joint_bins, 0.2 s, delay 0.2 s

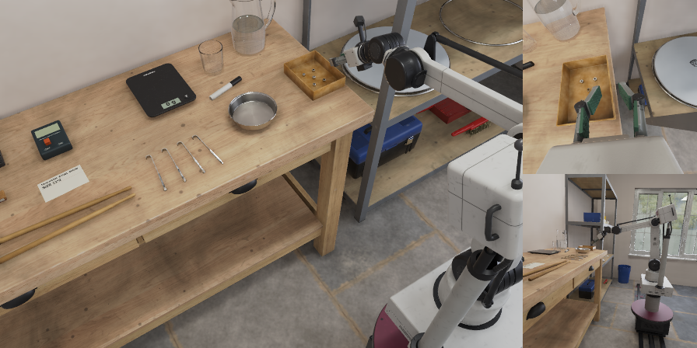R joints 5 6 104 6 40 -8, 764 -44 980, 77 1 -64, 1 -100 0, 35. Torso joints 19. Camera -201 778 1958, 55 -30 -78, -51 -86 -4

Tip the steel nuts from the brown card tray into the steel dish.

128 133 134 129 128 127 71 128
